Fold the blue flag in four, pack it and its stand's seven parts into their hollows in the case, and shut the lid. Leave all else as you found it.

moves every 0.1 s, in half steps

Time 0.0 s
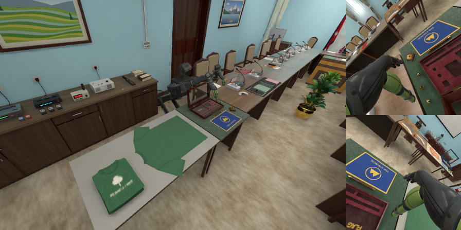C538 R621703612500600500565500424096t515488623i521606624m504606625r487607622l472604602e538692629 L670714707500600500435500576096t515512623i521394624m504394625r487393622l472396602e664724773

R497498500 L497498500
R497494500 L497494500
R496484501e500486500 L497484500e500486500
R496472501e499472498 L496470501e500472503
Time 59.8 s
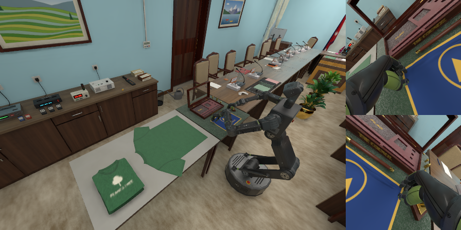C538 R699778638498600501434498575029t515528625i523572627m503571627r487574623l471574611e791711630 L640778586498600501566502425029t515473625i522428628m503429627r487428623l470426611e645728490

R519498478i498512498m501513498r501510498l502511498 L520498480i499489498m501488498r500488498l502489498
R520498477499500498500l502507499 L521500479r500496499l501494499
R520498477t500497500 L521498479
R519500478i500501500r500501500 L519498478m500499500
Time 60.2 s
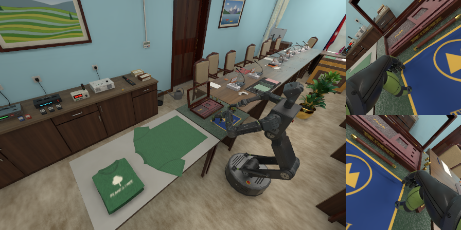C538 R703778633499600501434498575058t515511624i521583625m504584625r488584621l473586610e794711630 L644778581498600501566502425057t515489624i521417626m504417625r487416621l472414610e644728486

R520500480 L519498478
R520500480 L519500478
R519504478499500498500 L517502479
R518510481 L515508483
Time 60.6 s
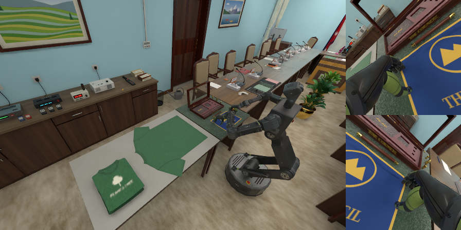C538 R707778629499600501434499575059t515510624i521584625m504584625r488584621l473586610e797712630 L648778577498600501566502425058t515490624i521417626m504417625r487416622l472414610e645729483

R515516486 L513516487
R508520491 L508520491
R505518496 L505518494
R503512498 L504514495
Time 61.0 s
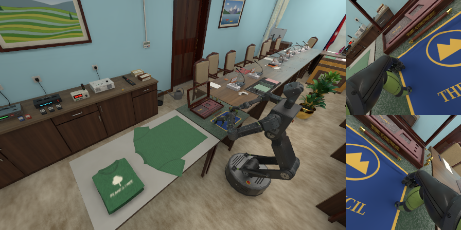C538 R709783627500600501434499575059t515510624i521584625m504584625r488584621l473586610e797714629 L650783575499600501566502425058t515490624i521417626m504417625r487416621l472414610e645731481

R502506499 L502508496
hold
hold
Lt501501500
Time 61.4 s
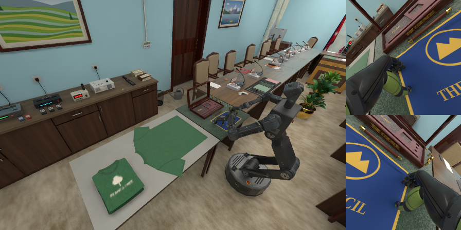C538 R709783627500600500434499575059t515510624i521584625m504584625r488584621l473586610e797714629 L650783575499600501566502425058t515489624i521417626m504417625r487416621l472414610e646731481

L502506499500500500500
Rt500505500i500495500m500495500r500495500l500496500 Lt501496500i500504500m500504500r500504500l500504500
L502506499500500500500t501484499i500508500r500506500l500506500
R502502499t501508500i500497500m500499500r500495500l500495500 L500504497499500498500t503467494i499516498m500508499l500506500
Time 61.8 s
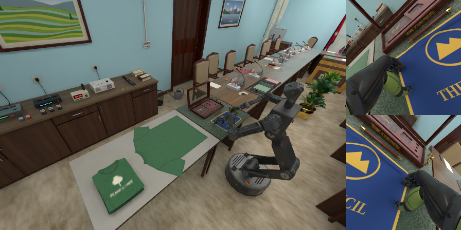C538 R709783627500600500434500575055t515510624i521580626m504580625r488580621l473582610e797714629 L650783575500600501566501425053t514488624i521421626m504419625r487420622l472418610e646731481

Rt502525496i500490498m500496499r500496500l500496500 L500504497t504458489i499520496m500511498r500505500l500504500
Rt503538491i500482497m500492498 Lt502474492m500512498r500508500l500508500
Rm500490498r500496500l500496500 Lt498524505i501489502m500497501r500499500l500499500
Rt501511498m500492500r500492500l500492500 Lt497534508i501482503m500491502r500495500l500495500
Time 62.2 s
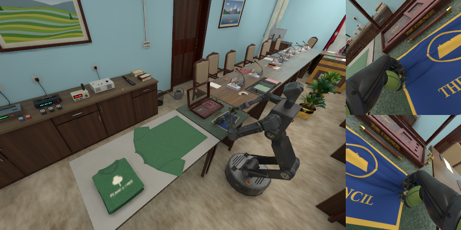C538 R709784627500600500434499575010t517544617i521565623m504573623r488576621l473578610e797715629 L650783575500600501566501425010t517458619i520436623m504429623r487426622l472424610e646731481

Rt499495504i500498501m500495501r500490500l500490500 Lm500489502
Rt498473507i500511502m500504502r500502500l500502500 Lt500507501i500494501m499497502r500502500l500502499
Ri500512502m500506502 Lt500500501i500498501m499497501l500501499
Ri500510502m500507502 Lt500493500i500503500m500501500r500506500l500506500
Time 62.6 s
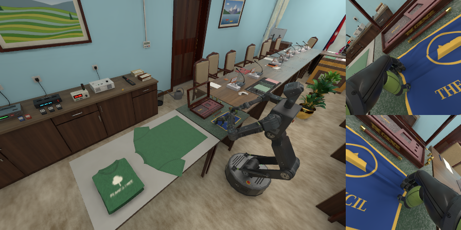C538 R709783627499600501434499575029t516527623i521571625m504572625r488573622l473575610e797715629 L650783575500600501566501425042t515480624i521424625m504422625r487424622l472422609e646731481

Rt499490501i500504501m500505501 Lt501487498i500507499m500502499
Rt499493501 Lt501483497i500509499m500504499r500503500
Lt501490498i500506499r500502500l500502500
R502502499t499495501 Lt499512502i500498501m500502501r500498500l500498500
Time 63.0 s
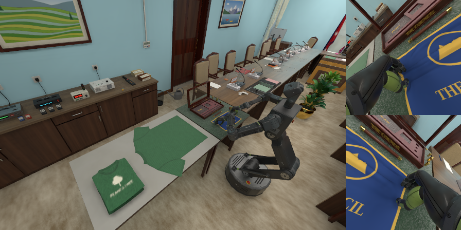C538 R709783627499600501434499575039t515520624i521573625m504575625r488575621l473577610e797715629 L650783575500600501566501425023t516465622i521430625m504425624r487428622l472426609e646731481

Li500496501
Li500495501
Rm500500501 Lt500507501i500495500
Lt500507501
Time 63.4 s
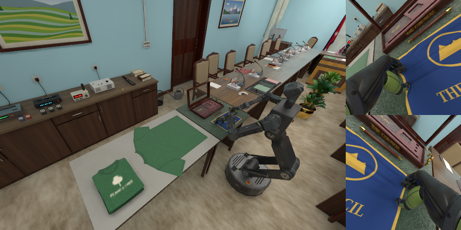C538 R709783627499600501434499575041t515520624i521575626m504576626r488575621l473577610e797715629 L650783575500600501566501425036t515477624i521427625m504426625r487426622l472424610e646731481

Ri500499500
Rm499500500 Lt500506501i500501500
Rm499500500 Lt500507501
Rm500499500
hold
Rt500500501i500497500m500497500r500498500 Lt500502500i500502500m500502500r500503500l500501500
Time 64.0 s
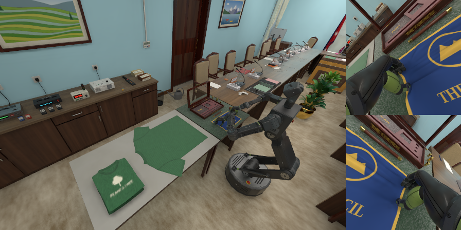C538 R709783627499600501434499575040t515519625i521574626m504575626r488575621l473577610e797714629 L650783575500600501566501425038t515479624i521426625m504427625r487426622l472424609e645730481

R506504495t501508499i500495499m500497499r500493500l500493499 L506504495t501494499i500504500r500506500l500505500
R511504489t502523495i500488498m500493498r500493500 L510504490t502481496i500510499m500505499
R513504487t503532490i500484496m501490497r500494500l500493500 L513504487t503471491i500515497m500508498l500504500
R511502489t502522493i500489497r500495500l500496500 L513504485t502478493m500508498r500503500l501504500
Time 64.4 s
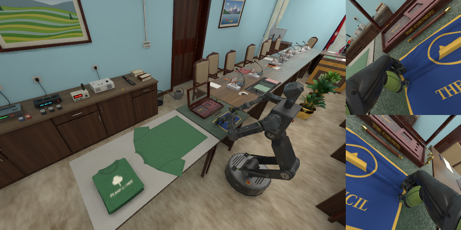C538 R710784625500600500434499575009t516540620i521561623m504567624r488568622l473570609e798715629 L651783573500600501566501425013t517461620i521434624m504432624r487431622l472429610e646731480

R510500487t500504499i500496499m500496500r500494500l500494500 L513502487t500494499i500506499r500505500l501506500
R512498486t499494503i500500501r500495500l500495500 L513500487t499507504i500500501m500502501r500506500l500506500
R510498490t499491504i500501501m500500501r500496500l500495500 L510500490t498509504i500499501r500505500l500505500
Rt499491503i500502501m500500501r500497500 Lt498518505i500495502m500497502r500501500l500501500
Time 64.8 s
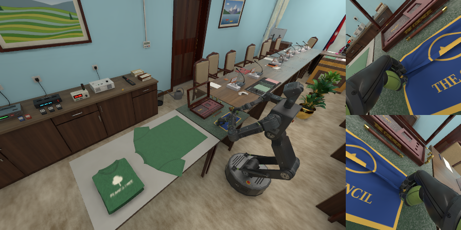C538 R712784623499600501434499575006t516540621i521559624m504563624r488561622l472563609e800715629 L653783571500600501566501425006t516459621i521438624m504437624r487438622l472436610e646731479

Rt499483504i500512502m500508502r500510500l500510500 Lt499518503i500490501m500493501r500491500l500491500
Ri500514502m500509502r500510500l500510500 Li500489501m500492501l500491500
Rt500487502i500514502m500509502r500508500l500508500 Lt500509501i500489501m500492501
Rt500490501m500506501l500503500 Lt500506501i500492501
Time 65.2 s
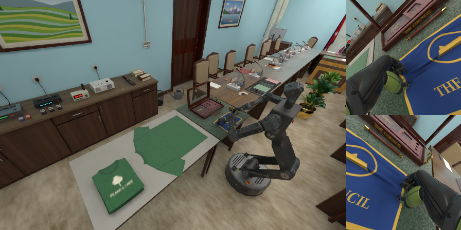C538 R712783623499600501434499575029t515528624i521572626m504571626r487570622l472572609e800715629 L653783571500600501566501425030t515475624i521430625m504430625r487429622l472428610e646731479

Rt500491501i500504500r500501500 Lt500505501m500496501
Rt500493501i500502500
Rt500493501m499501500
Ri500497500 Li500499500
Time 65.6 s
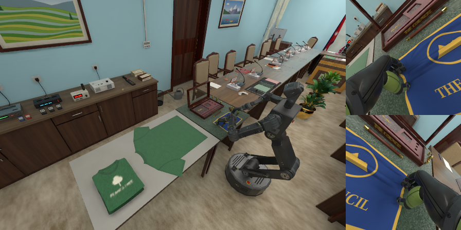C538 R712783623499600501434499575036t515523624i521576626m504574626r487571622l472573609e800715629 L653783571500600501566501425035t515477624i521426626m504428625r487429622l472427610e646731479

Ri500495500m499499500 Lm500499500
Rm500498499 Li501500500
Rm501497499 Li500501500
Rm501498500 Li500502500m500500501
Lm500501501
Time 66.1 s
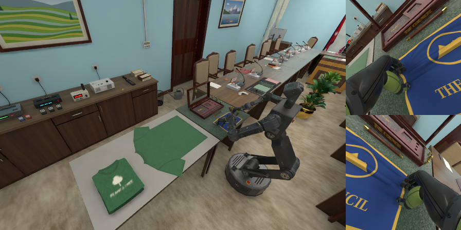C538 R712783623499600501434499575033t515523624i521571626m504571625r487571622l472573609e800715629 L653783571500600501566501425035t515477624i521427625m504428625r487429622l472427610e646731479

Rt500502500i500493499m500496500r500495500l500495500 L502504496i500502500
R506504495t500504500m500495500 L505504494t499502501i500502500m500501500
R507504492t500504500i500494500m500495500r500495500l500495500 L507504490
R507504492t500504500i500496500m500495500r500495500l500495500 L509506488
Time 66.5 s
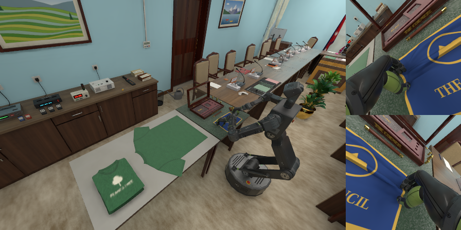C538 R713783622499600500434499575023t515527624i521564625m504566625r487566622l472568609e800715629 L654783571500600501566501425032t515476625i521429625m504428626r487429622l472427610e646731478

R508504491t500503500i500496500m500495500r500495500l500495500 L509506488m500502500
R508504491t500503500i500495500m500495500r500495500l500494500 L509506488
R508502491t500502501i500496500m500495500r500495500l500494500 L509506488
R510502490t500502501i500495500m500495500r500495500l501494500 L509506488t500506501
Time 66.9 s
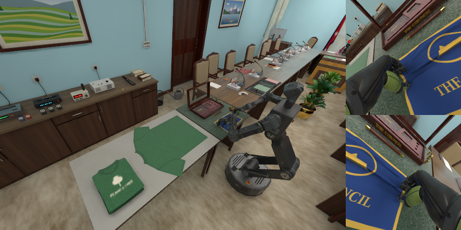C538 R714783621499600501434499575012t515532624i521560626m504560625r487559622l472561609e801715629 L655783569500600501566501425030t515474624i521429625m504430626r487429622l472427610e646731477

R508504491t500503501i500494500m500495500r500495500l501494500 L510506490
R505504494t500503501i500495500m500495500r500494500l500494500 Lt499507501
Rt500504500i500493499m500495499r500494500l500495500
Rt500505500i500493499m500495500r500494500l500494500 Lt500508501
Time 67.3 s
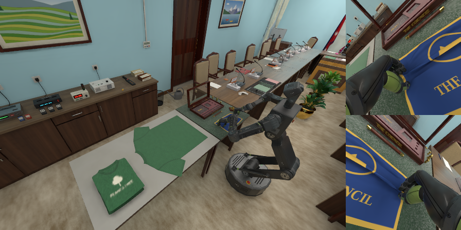C538 R715783620499600501434499575000t515538624i521553626m504554625r487552622l472553609e801715629 L656783568500600501566501425030t515475625i521429625m504430626r487429622l472427610e646731476

Rt500505500i500494499m500495500r500495500 Lm500500499
R502504499t500506500m500495500 Lt500508500
Ri499496499m500496500
Rt501507498i499494498m500498499 Lt499508500
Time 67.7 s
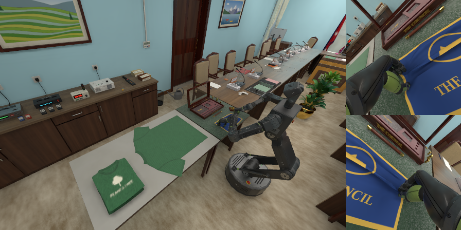C538 R715783620499600501434499575000t515540626i522553626m504549626r487547622l472549609e801715629 L656783568500600501566501425033t515478624i521429625m504430625r487429622l472427610e646731477

Rt501512496i499490497m500497498
Rt502515494i499489496m500496497 Lm500500501
Lt500503501
Lt500502501
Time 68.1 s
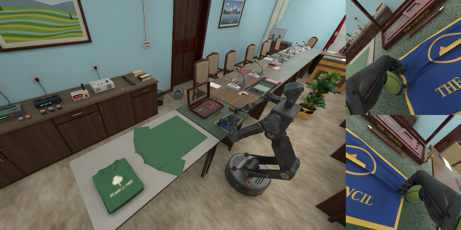C538 R715783620499600500434499575000t514540625i522552626m503549625r487547622l472549609e801715629 L656783568500600501566501425035t515480624i521429625m504430625r487429622l472427610e646731477

Lt500501501
hold
Lt500501501
hold
Lt501500500m500500499
hold
Lt501500500
Lt501499500
Lm500500501
hold
Lt501498499
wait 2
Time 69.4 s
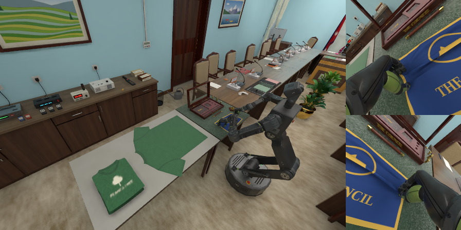C538 R715783620499600500434499575000t514540625i522552626m503549625r487547622l472549609e801715629 L656783568500600501566501425032t515477624i521430625m504430625r487429622l472427610e646731477

Lt500498500
Lm500499500
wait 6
Li500501500
Lt500500501
hold
hold
hold
hold
Li500499500
Lt500501500
hold
hold
hold
Lt499502500
hold
hold
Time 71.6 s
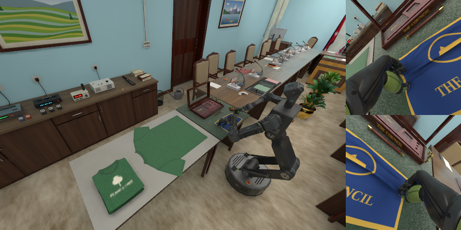C538 R715783620499600500434499575000t514540625i522552626m503549625r487547622l472549609e801715629 L656783568500600501566500425032t515477624i521430625m504430625r487429622l472427610e646731477

hold
hold
hold
hold
hold
hold
hold
hold
Lt499502500
hold
hold
hold
hold
Lt499502501
hold
hold
hold
hold
hold
hold
Lt500503500
hold
hold
hold
hold
hold
hold
hold
hold
hold
Lt499503501
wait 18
Lt499503500
hold
hold
hold
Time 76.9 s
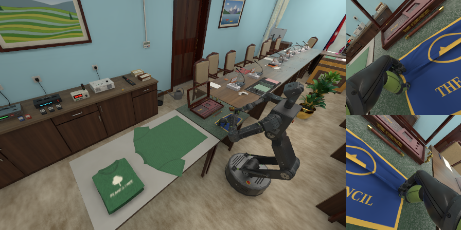C538 R715783620499600500434499575000t514540625i522552626m503549625r487547622l472549609e801715629 L656783568500600501566501425033t515477624i521430625m504429625r487429622l472427610e646731477

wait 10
Rm501497499
hold
Lt500503501
hold
hold
hold
hold
hold
hold
hold
hold
Rt502518494i498488496m500496498 L502500499e496494501
Rt503528487i497483492m501493496 L502496499
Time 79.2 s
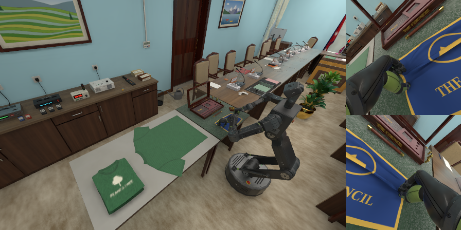C538 R715783620499600501434499575000t514540625i522551626m504549625r487547622l472549609e801715629 L656783568500600500566500425033t515477625i521429625m504429625r487429622l472427610e646731477

Rt505537481i496478490m501490495 L502494499t499503500
Rt505538480
Lt500498499
hold
Ri496478489
